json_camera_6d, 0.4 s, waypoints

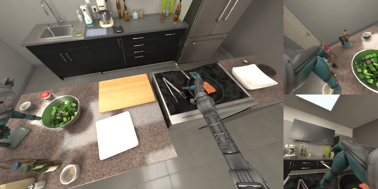R 340 -100 698, -33 -38 87, 33 -90 -27, 96, tips 15 -12 123, 21 106 124, 4 106 125, -13 107 122. L -510 130 406, 1 51 86, 88 -40 23, 96, tips 15 12 123, 21 -106 124, 4 -106 125, -13 -107 122. Base. Head -3 58. Camera 765, 0 -52 -85
{"right": {"position": [0.340, -0.100, 0.698], "rotation": [-0.886, -0.196, -0.420, 0.329, -0.905, -0.270], "gripper": 0.096, "thumb": [0.015, -0.012, 0.123], "index": [0.021, 0.106, 0.124], "middle": [0.004, 0.106, 0.125], "ring": [-0.013, 0.107, 0.122]}, "left": {"position": [-0.510, 0.130, 0.406], "rotation": [-0.467, -0.759, 0.453, 0.884, -0.405, 0.233], "gripper": 0.096, "thumb": [0.015, 0.012, 0.123], "index": [0.021, -0.106, 0.124], "middle": [0.004, -0.106, 0.125], "ring": [-0.013, -0.107, 0.122]}, "base": [0.000, 0.000, 0.000], "head": [-0.045, 1.019]}

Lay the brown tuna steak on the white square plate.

{"right": {"position": [0.460, -0.043, 0.702], "rotation": [-0.645, -0.639, -0.419, 0.719, -0.694, -0.050], "gripper": 0.096, "thumb": [0.015, -0.012, 0.123], "index": [0.021, 0.106, 0.124], "middle": [0.004, 0.106, 0.125], "ring": [-0.013, 0.107, 0.122]}, "left": {"position": [-0.511, 0.130, 0.406], "rotation": [-0.467, -0.759, 0.453, 0.884, -0.403, 0.235], "gripper": 0.096, "thumb": [0.015, 0.012, 0.123], "index": [0.021, -0.106, 0.124], "middle": [0.004, -0.106, 0.125], "ring": [-0.013, -0.107, 0.122]}, "base": [0.000, 0.000, 0.000], "head": [-0.044, 1.019]}
